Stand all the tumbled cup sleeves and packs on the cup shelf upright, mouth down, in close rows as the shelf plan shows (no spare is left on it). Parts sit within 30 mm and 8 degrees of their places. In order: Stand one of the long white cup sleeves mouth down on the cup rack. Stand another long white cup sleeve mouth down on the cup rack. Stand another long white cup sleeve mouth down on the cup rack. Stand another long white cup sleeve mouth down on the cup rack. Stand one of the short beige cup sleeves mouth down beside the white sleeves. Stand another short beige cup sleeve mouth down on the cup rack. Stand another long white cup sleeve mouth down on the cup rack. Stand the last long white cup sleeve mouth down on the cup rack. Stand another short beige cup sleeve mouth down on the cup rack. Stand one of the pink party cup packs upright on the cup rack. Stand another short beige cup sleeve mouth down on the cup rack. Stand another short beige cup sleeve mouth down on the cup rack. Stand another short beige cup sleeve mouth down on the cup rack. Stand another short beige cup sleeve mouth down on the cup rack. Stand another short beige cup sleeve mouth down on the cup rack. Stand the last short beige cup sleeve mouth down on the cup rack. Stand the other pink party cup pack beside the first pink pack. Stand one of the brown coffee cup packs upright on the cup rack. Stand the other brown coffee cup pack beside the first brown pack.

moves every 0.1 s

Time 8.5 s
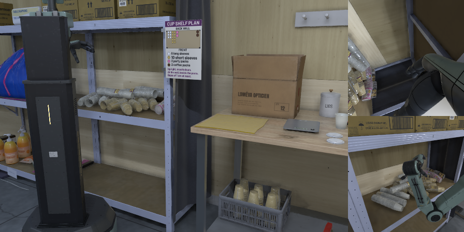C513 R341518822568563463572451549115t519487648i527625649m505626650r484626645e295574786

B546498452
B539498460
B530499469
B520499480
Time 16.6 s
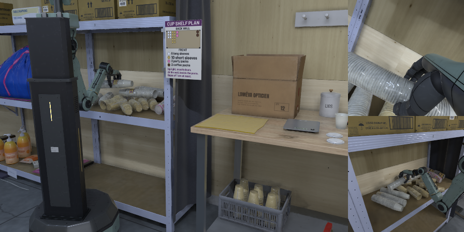C513 R373573881498589546526456586061t521517649i526597650m505597649r484597645e343598769

hold
hold
Rt500541489m501489498
hold
hold
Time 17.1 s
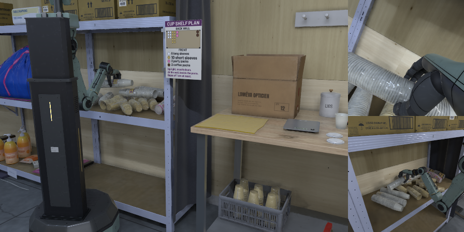C513 R373573882498588547525455586061t521517649i526597650m505597649r484597645e344598769

R493491514502496496500
R485483528503492491500
R479480537505489486500
R476480542507485482500
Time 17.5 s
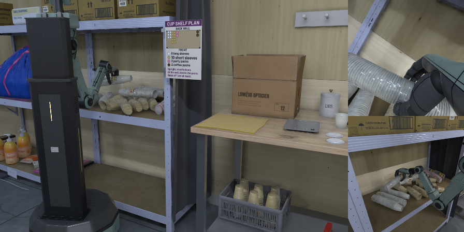C513 R367567892504586551510449585061t521517649i526597650m505597649r484597645e345596777

R476481543508483480500t499541489
R477482542509483479500
R476483540509483478500
R475484540509484478500
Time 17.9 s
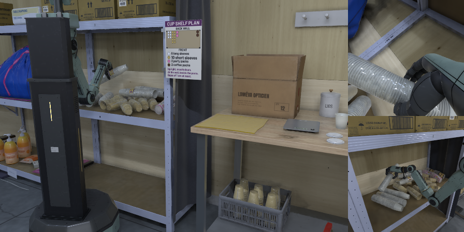C513 R356560911516576563470443576061t520517649i526596650m505598649r484598645e345591789

R475485541510484478500
R475487542510484478500
R474489541510485477500
R473491541510485477500
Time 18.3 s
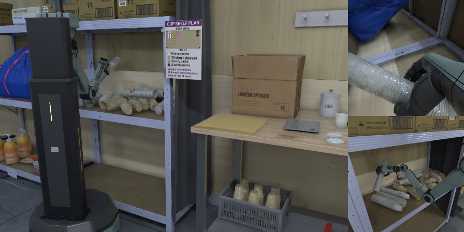C513 R345555929523559577435450557061t519517649i526596650m505597649r484598645e344584801

R471495541510486477500
R468499541510486476500
R464508540508486476500
R461516538506486476500
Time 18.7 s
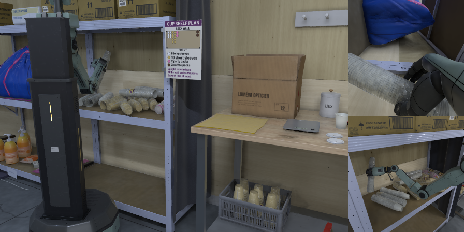C513 R331555948523539589411473535060t519518649i526596650m505597649r484598645e340575813

R460525535505487477500
R462529531503489480500
R468528525501491484500
R476523521501494489500
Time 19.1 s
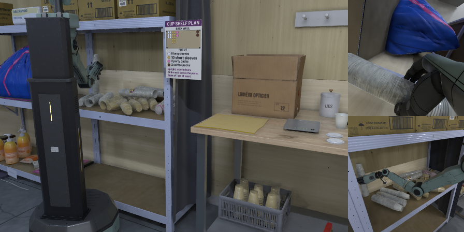C513 R315568962518528594402501519060t519518649i526596650m505597649r484598645e334565823

R486516517500497494500
R494510512
R498504506500499500500
Rt502540489i501476496
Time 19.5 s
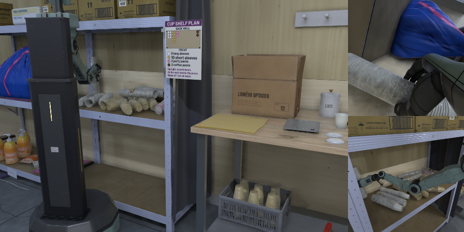C513 R311573968517527595401506516060t519518649i526596650m505597649r484598645e333560827

hold
hold
R500500500
hold
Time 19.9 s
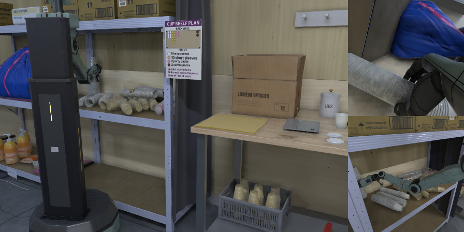C513 R311573967517527595401506516060t519518649i528596650m506598649r484598645e333559827

R500500501
R500501502
R500502504
R500502505t503540489
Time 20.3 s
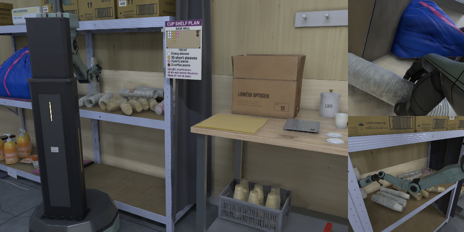C513 R311574969517527595401506516060t519518649i528596650m506598649r484598645e333558828

R500501505
R500502504
R500503504501500501500
R500502504
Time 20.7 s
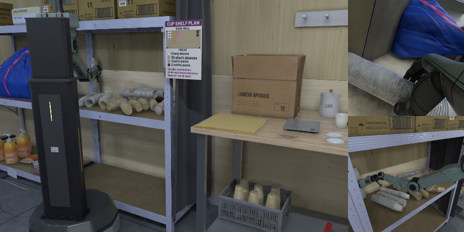C513 R311575971516527595401505516060t520518649i528596650m506597649r484598645e333555830

R501502502
R500503500
R500504500
R500503500
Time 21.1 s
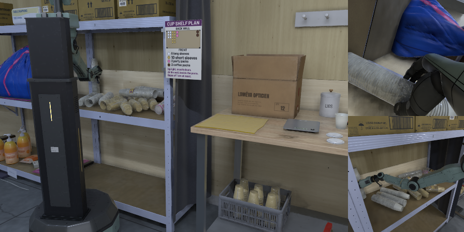C513 R311577972516526595401505516060t520518649i528596650m506597649r484598645e333554831

R500503500
R500505499
R500504499
R500499500
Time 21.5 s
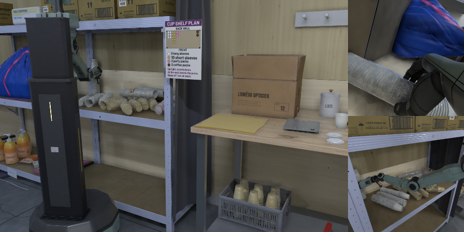C513 R311578971516526595401505516060t520518649i528596650m506597649r484598645e333555831

R500499500
hold
hold
hold
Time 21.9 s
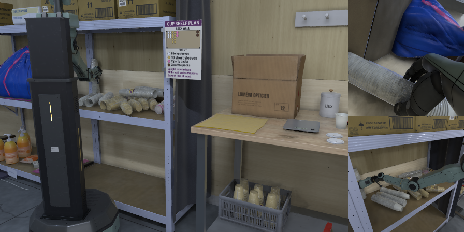C513 R311578971516526595401505516060t520518649i528596650m506597649r484597645e333555831

hold
Rt501534492i499481497m500493499r500499500
Rt494486499i500515500m500514500r500516500
Rt494482499i500517499m500515500r501517500
Ri501517499m501515500r501517499
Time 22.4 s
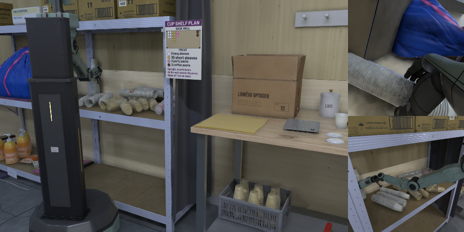C513 R311578972516526595401505516084t515506648i527610650m506610650r485612645e333555831

Ri500507499m500507500r500504499
Rt499500499i500497500m500498500r499496500
Rt500506500i500493501m499495500r499493501
Rt501507501i500493501m499495500
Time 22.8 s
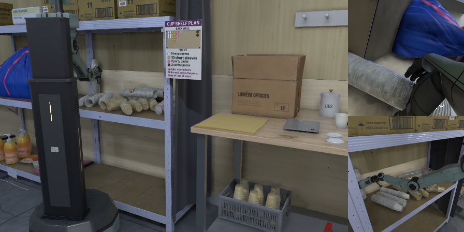C513 R311578972516526595401505516086t514504647i528609650m505610650r484610645e333555831

Rt501506501m500497500
Rr500499500
Rt500503500m500499500
hold
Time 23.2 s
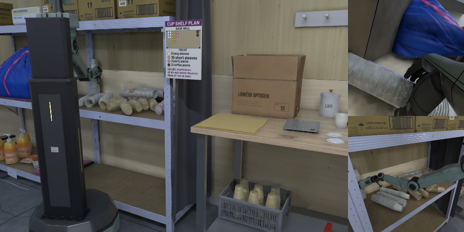C513 R311578971516526595401505516079t515509648i528606650m505608650r484609646e333555831

Rt500501500
hold
hold
hold
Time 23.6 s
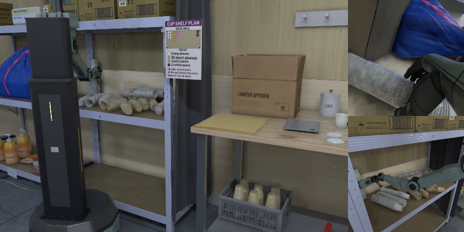C513 R311578971516526595401505516078t515510648i528606650m505608650r484609646e333555831

hold
hold
hold
R499499493
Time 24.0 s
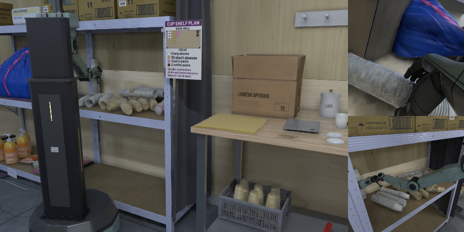C513 R311577971516526595401505516078t515510648i528606650m505608650r484609646e333555831

R498498486
R496497478
R496495472
R499495468499502501500
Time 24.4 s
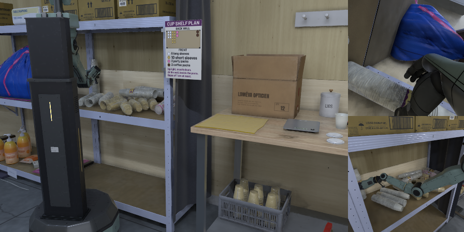C513 R309576960517527595401505516078t515510648i528606650m505608650r484609646e332566822

R504494466498503503500
R514494464497506505500
R527493462495511509500
R537493461493515512500
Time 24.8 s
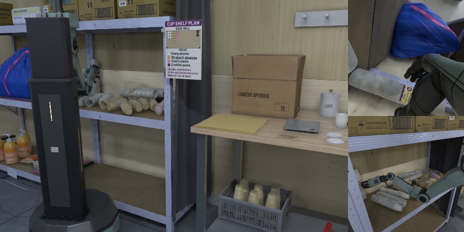C513 R318573944525535590404496528078t515510648i528606650m505608650r484609646e333579809

R543493461492518513500
R546493462492520513500
R548493464492521514500
R549493465492521514500
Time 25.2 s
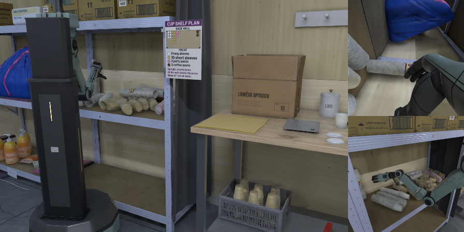C513 R338570927540552575419482556078t515510648i528606650m505608650r484608646e337586798

R551493465493522514500
R551493466493523513500
R550494467493524513500
R549495468494524513500
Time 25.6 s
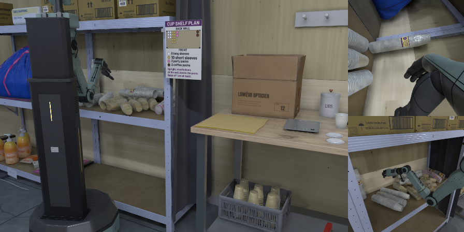C513 R360567912550568553448474581078t515510648i528606650m505608650r484608646e341589794

R549496467495524513500
R549496467495525513500
R549497468495525512500
R548497469495525512500
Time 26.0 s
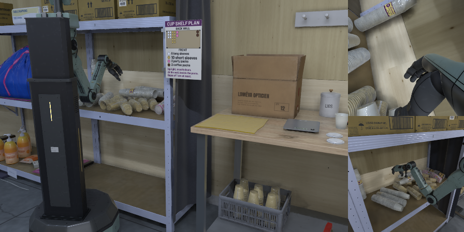C513 R382566897550581530486474595078t515510648i528606650m505608650r484608646e346588793

R546498470496525512500
R545500471496525511500
R544502472496524511500
R542505474497522510500
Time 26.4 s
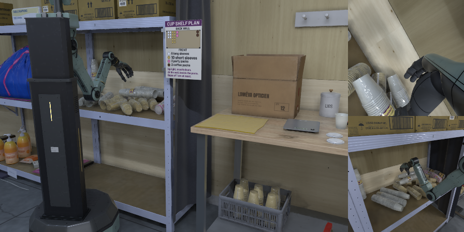C513 R402566885541591509525479594078t515510648i528606650m505608650r484608646e353586795

R537510478497520509500
R531514483498516507500
R522517490498510504500
R513517495499506502500
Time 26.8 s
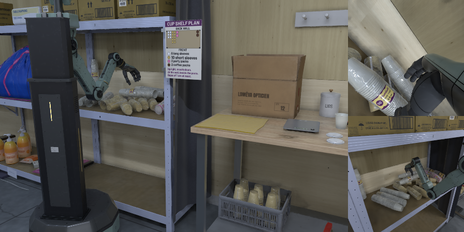C513 R414573878533595499546485588078t515510648i528606650m505608650r484608646e358585794

R505510499
hold
hold
hold
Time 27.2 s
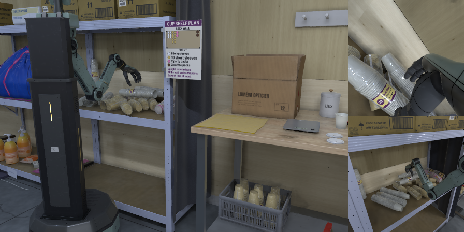C513 R415575878533594498547485587078t515510648i528606650m505608650r484608646e358586793

R503511501t505494500i500502499
R506522502499500499500m500501500r500501500
R507528502i500502500
R507529503
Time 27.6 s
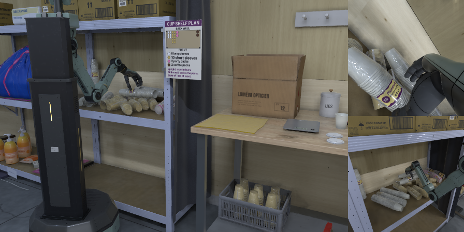C513 R417584879533594497547486587085t519504648i528608650m505609650r484609646e356588790

R506527502
R505523501
R504518501
R503513501
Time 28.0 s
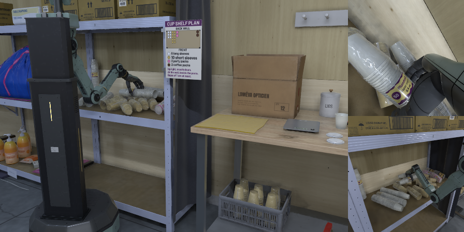C513 R419594880533594497547486587086t519504648i528608650m505609650r484609646e355590786

R501506501
hold
hold
hold
R500500500t500506500i500497500m500496500r500497500
